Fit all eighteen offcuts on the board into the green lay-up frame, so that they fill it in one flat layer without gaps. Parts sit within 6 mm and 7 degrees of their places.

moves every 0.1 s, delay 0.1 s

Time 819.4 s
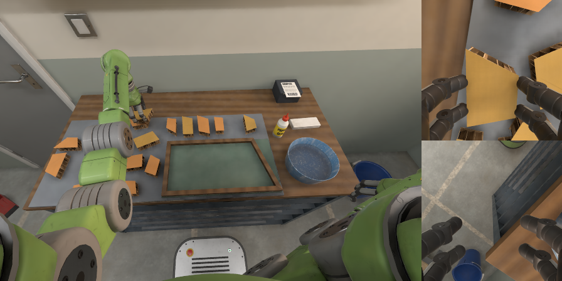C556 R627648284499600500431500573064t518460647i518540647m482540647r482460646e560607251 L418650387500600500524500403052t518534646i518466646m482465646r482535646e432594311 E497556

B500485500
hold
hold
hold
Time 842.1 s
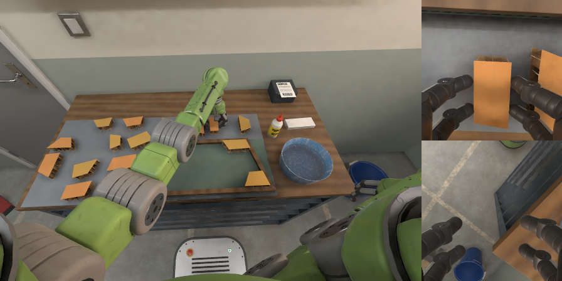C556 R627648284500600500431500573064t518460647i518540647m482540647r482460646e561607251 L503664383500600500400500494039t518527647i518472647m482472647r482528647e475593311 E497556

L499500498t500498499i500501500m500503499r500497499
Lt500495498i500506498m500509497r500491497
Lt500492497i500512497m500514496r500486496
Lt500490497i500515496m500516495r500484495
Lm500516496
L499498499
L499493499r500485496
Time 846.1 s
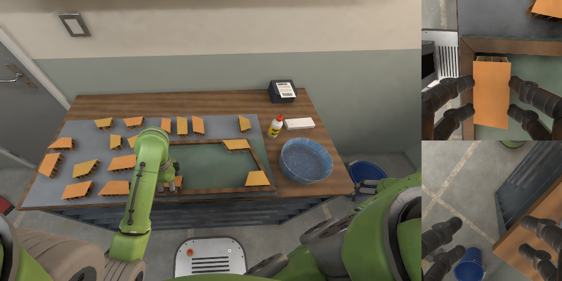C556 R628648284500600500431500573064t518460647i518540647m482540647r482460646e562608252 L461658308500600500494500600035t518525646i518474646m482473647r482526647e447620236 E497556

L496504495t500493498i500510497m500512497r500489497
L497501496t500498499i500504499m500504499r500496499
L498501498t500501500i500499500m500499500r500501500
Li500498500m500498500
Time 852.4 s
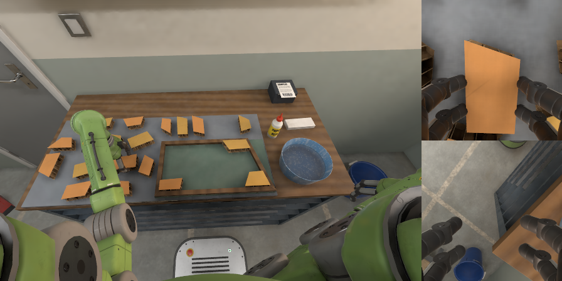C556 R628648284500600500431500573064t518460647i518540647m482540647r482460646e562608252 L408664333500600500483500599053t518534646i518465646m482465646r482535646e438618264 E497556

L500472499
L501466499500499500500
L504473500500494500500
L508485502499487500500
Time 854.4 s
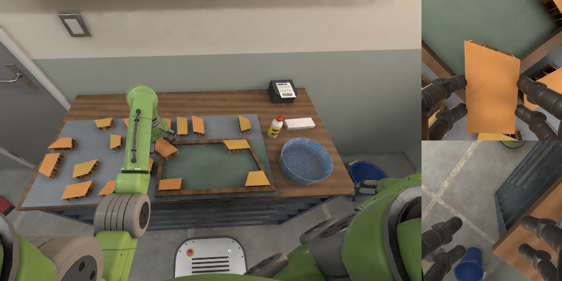C556 R628648284500600500431500573064t518460647i518540647m482540647r482460646e562608252 L451651344500600500444499417053t518534646i518465646m482465646r482535646e448608270 E497556

L523500505501462499500e507495505
L518500503501470499500e505498505
L511499502500481499500e504500504
L505499501500490500500e502500502
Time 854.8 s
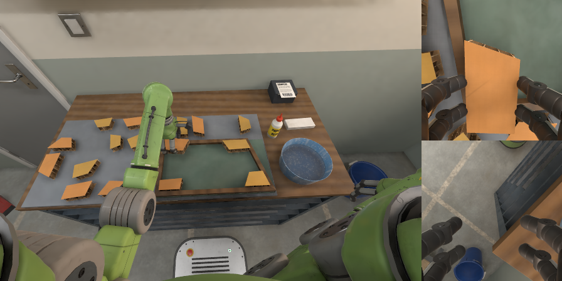C556 R627648284500600500431500573064t518460647i518540647m482540647r482460646e562608252 L461651346500600500497500400053t518534646i518465646m482465646r482535646e451606272 E497556

Le501500501
hold
hold
hold
L499502498
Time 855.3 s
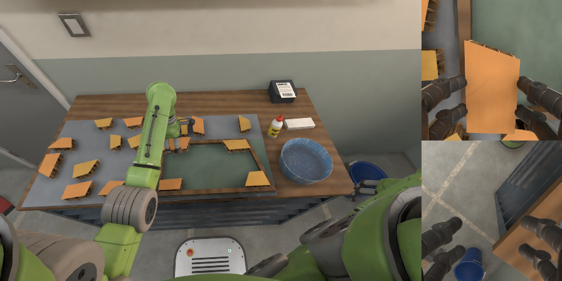C556 R628648284500600500431500573064t518460647i518540647m482540647r482460646e562608252 L462651347500600500506500400053t518534646i518465646m482465646r482535646e452606273 E497556

L498506498
L498513498
L499518499
L498520499
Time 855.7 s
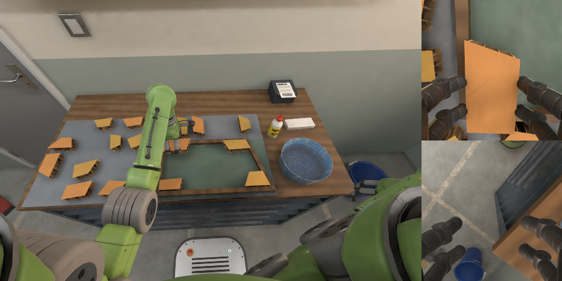C556 R628648284500600500431500573064t518460647i518540647m482540647r482460646e562608252 L462655347500600500506500400053t518534646i518465646m482465646r482535646e452609272 E497556

L498516501
L496510502
L495504503t500493499i500510499m500511499r500490499
L496501502t500498500i500503500m500504500r500496500
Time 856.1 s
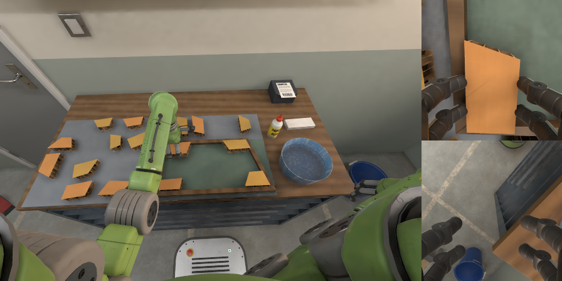C556 R628648284500600500431500573064t518460647i518540647m482540647r482460646e562608252 L461661348500600500506500400053t518534646i518465646m482465646r482535646e452611272 E497556

Lt500501500i500499500m500499500r500501500
Lt500501500i500498500m500498500
Lt500501500i500498500m500498500r500501500
Lt500502500i500497500m500497500r500502500
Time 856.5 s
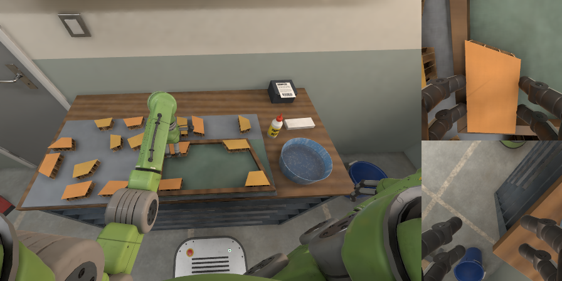C556 R627648284500600500431500573064t518460647i518540647m482540647r482460646e562608252 L460661348500600500506500400057t518537647i518464646m482463646r482538647e451611273 E497556

Lt500504500i500495500m500496500r500504500
Lt500505500r500504500
Lt500503500r500502500
Lt500501500
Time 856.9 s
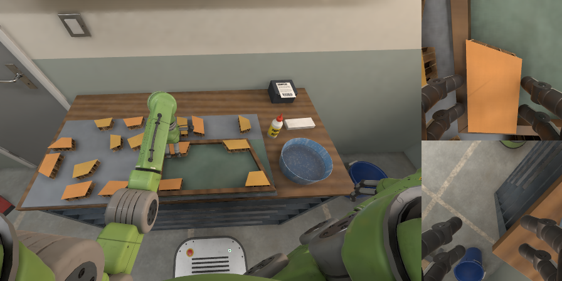C556 R628648284500600500431500573064t518460647i518540647m482540647r482460646e562608252 L460661348500600500506500400064t518540647i518460646m482460646r482541647e451611273 E497556

hold
hold
L500495499
L499489499t500497500i500503500m500503500r500497500
L498485499t500498500
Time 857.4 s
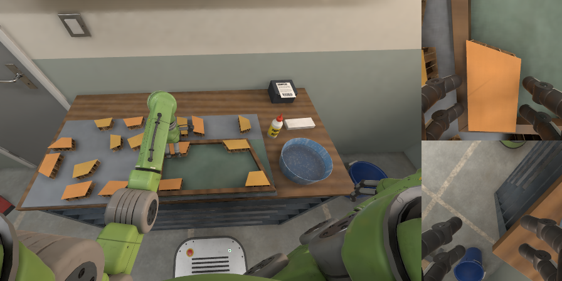C556 R628648284500600500431500573064t518460647i518540647m482540647r482460646e562608252 L461659348500600500506500400066t518541647i518459646m482460646r482541647e452611273 E497556

L495485499500502500500t500494499i500509499m500509499r500492499
L486489501500507500500t500497500i500503500m500502500r500497500
L475495503500514500500t500496500i500505500m500505500r500495500
L461499505500522500500t500500501i500498501m500498501r500501501
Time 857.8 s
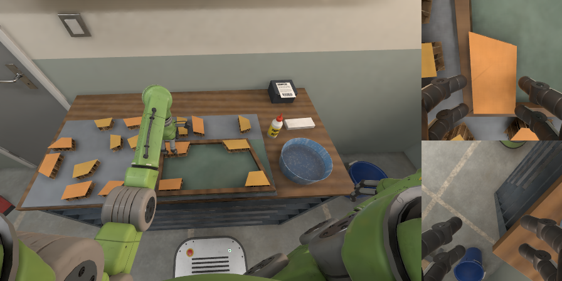C556 R627648284500600500431500573064t518460647i518540647m482540647r482460646e562608252 L455654349500600500495500400055t518536646i518465646m482465646r482536646e450608274 E497556

L450500507500528500500r500501500
L442500507500532500500t500501500i500498500
Re500499500 L438500508500535500500m500499500e479509515
L437500508500536500500
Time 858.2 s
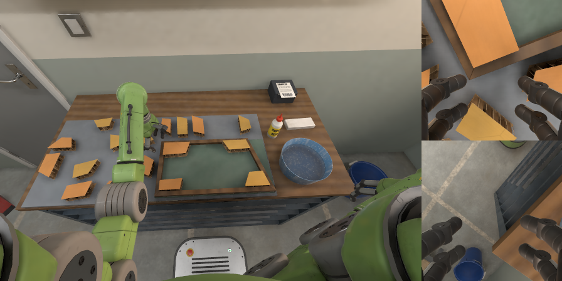C556 R628648284500600500431500573064t518460647i518540647m482540647r482460646e562608252 L432654353500600500452500412057t518536647i518464647m482464647r482536647e442611279 E497556

L437499508501536500500
L437499508501536501500
L439499508501535501500
L446499507501531501500
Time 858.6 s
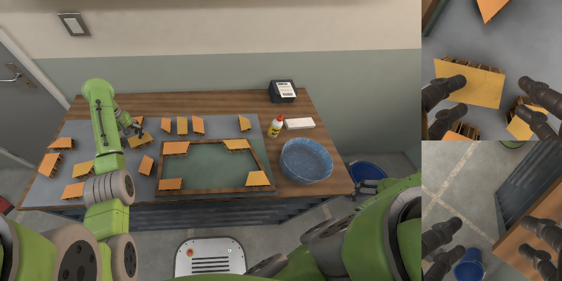C556 R628647284500600500431500573064t518460647i518540647m482540647r482460646e562607251 L407654357501600500415501448057t518537647i518464646m482464647r482536647e431611287 E497556

L455499505501526501500
L469501503501518501500
L481503502501511501500
L492505500
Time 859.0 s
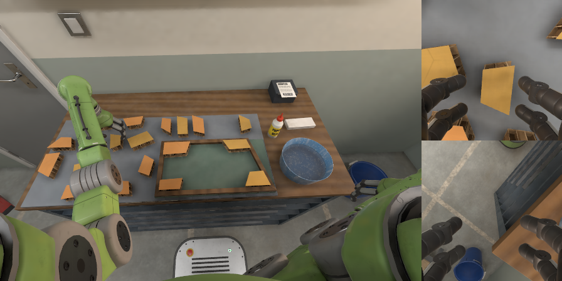C556 R628647284500600500431500573064t518460647i518540647m482540647r482460646e562607251 L392655358501600500404501474057t518537647i518464646m482464647r482536647e424610291 E497556

L498505500
L501503499500500501500
hold
hold
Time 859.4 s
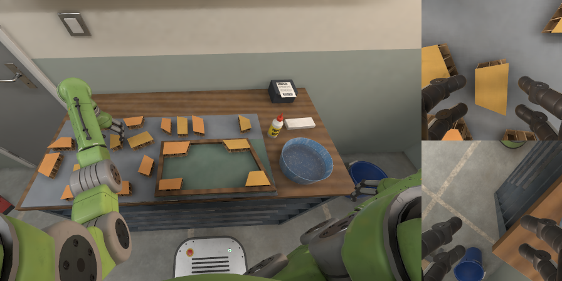C556 R628647284500600500431500573064t518460647i518540647m482540647r482460646e562607251 L392656359500600500403500475057t518537647i518464646m482464647r482536647e424611291 E497556

hold
L500504499
L500508499
L501512499
L501513500t500497500i500503500m500503500r500497500
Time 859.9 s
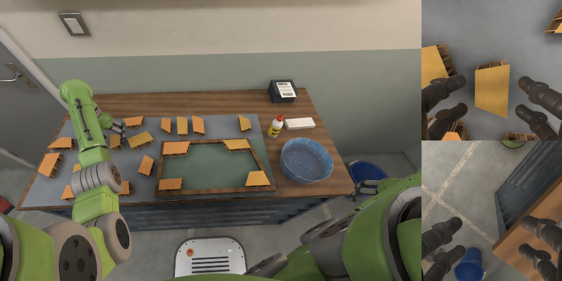C556 R628647284500600500431500573064t518460647i518540647m482540647r482460646e562607251 L392659359500600500403500475057t518537647i518464646m482464647r482536647e424612291 E497556

L500512499i500504500m500504500r500496500
L500507499t500494499i500509499m500510498r500491499
L500503499t500499500i500501500m500501500r500499500
Lt500499500i500499500m500499500r500500501
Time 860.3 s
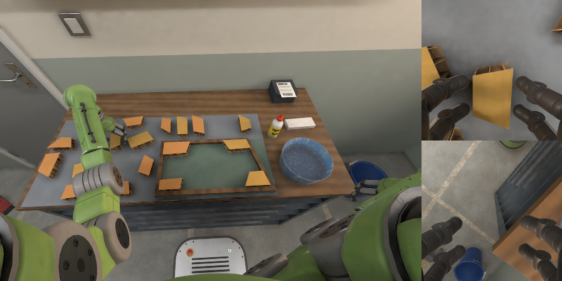C556 R628647284500600500431500573064t518460647i518540647m482540647r482460646e562607251 L392663359500600500403500475049t518533646i518468646m482468647r482532646e424614290 E497556

Lr500502501
Lt500498500i500503500m500503500r500497500
L500500499t500495500i500505500m500505500r500494499
hold
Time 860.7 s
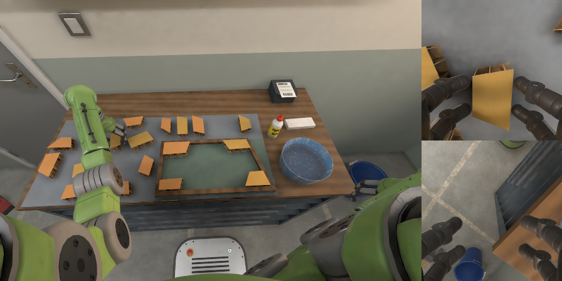C556 R628647284500600500431500573064t518460647i518540647m482540647r482460646e562607251 L392664359500600500403500475044t518530646i518470646m482470647r482530647e424614290 E497556

Lt500495500i500504500m500501500r500499500
Lt500499500i500502500m500503500r500497500
Lt500496499i500508498m500509498r500492498
Lt500492498i500513497m500514497r500486497
Lt500491497i500514496m500515496r500486496
Li500512497
L500498499i500512497
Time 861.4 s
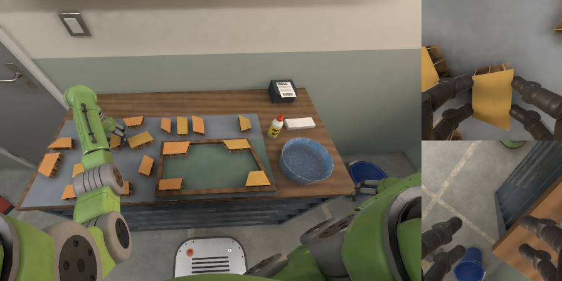C556 R628647284500600500431500573064t518460647i518540647m482540647r482460646e562607251 L392664359500600500403500475039t518528646i518473646m482472646r482528646e424614290 E497556

L500493499
L500486499
L500474499
L502466498e499486503
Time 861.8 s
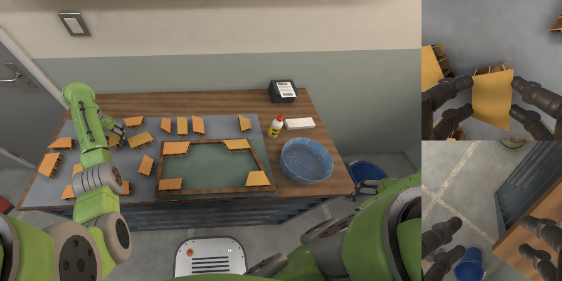C556 R628647284500600500431500573064t518460647i518540647m482540647r482460646e562607251 L392660359500600500403500475039t518528646i518473646m482472646r482528646e424613290 E497556

L508471498500498500500e502491502
L516483497500496500500e507496500
L530493495500492500500
L543497494500488500500
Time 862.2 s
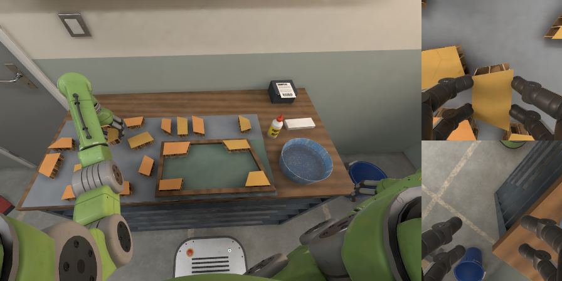C556 R628648284500600500431500573064t518460647i518540647m482540647r482460646e562608251 L399651358500600501405500469039t518528646i518473646m482472646r482528646e427611289 E497556

L554500492499485499500
L562499492499483499500
L565500491500482499500
L565500491500481499500
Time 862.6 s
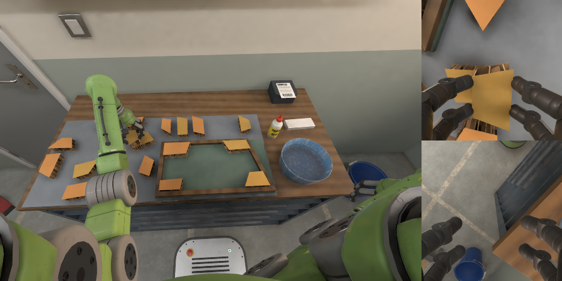C556 R628649284500600500431500573064t518460647i518540647m482540647r482460646e562608251 L423651355499600501415500447039t518528646i518473646m482472646r482528646e439611282 E497556

L564500491499481499500
L565500491499481499500
L565501491500482499500
L565500491500482499500
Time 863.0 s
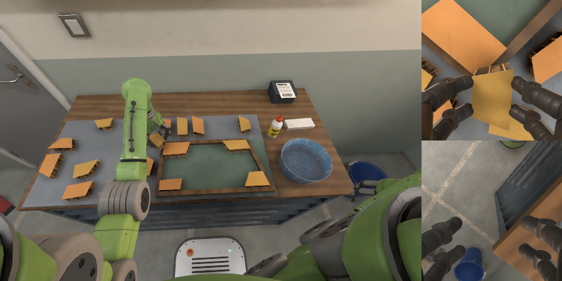C556 R628649284500600500431500573064t518460647i518540647m482540647r482460646e562608252 L450651351499600501432500426039t518528646i518473646m482472646r482528646e449609276 E497556

L564500491500482499500
L565500491500481499500
L565500491500481499500
L564499491500482499500
